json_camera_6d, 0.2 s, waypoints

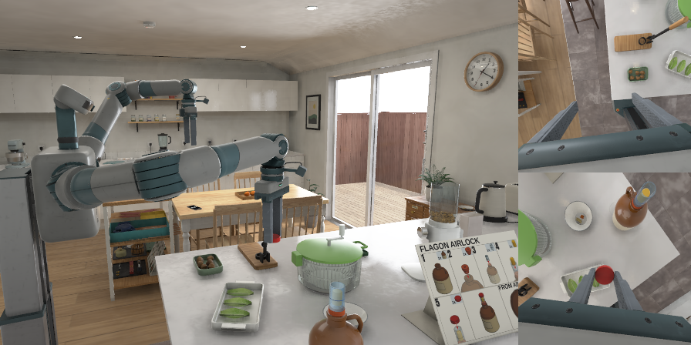R 39 182 1029, 1 99 17, -49 15 -86, 44. L -334 -149 1730, 1 99 17, 40 15 -90, 128. Base. Camera 680, -1 -99 -17
{"right": {"position": [0.039, 0.182, 1.029], "rotation": [0.872, 0.073, -0.484, -0.490, 0.152, -0.858], "gripper": 0.044}, "left": {"position": [-0.334, -0.149, 1.730], "rotation": [0.917, -0.075, 0.392, 0.399, 0.154, -0.904], "gripper": 0.128}, "base": [0.000, 0.000, 0.000]}

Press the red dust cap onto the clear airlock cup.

{"right": {"position": [0.039, 0.182, 1.030], "rotation": [0.872, 0.072, -0.485, -0.490, 0.151, -0.859], "gripper": 0.034}, "left": {"position": [-0.334, -0.149, 1.731], "rotation": [0.917, -0.075, 0.392, 0.399, 0.151, -0.904], "gripper": 0.128}, "base": [-0.006, -0.049, 0.002]}
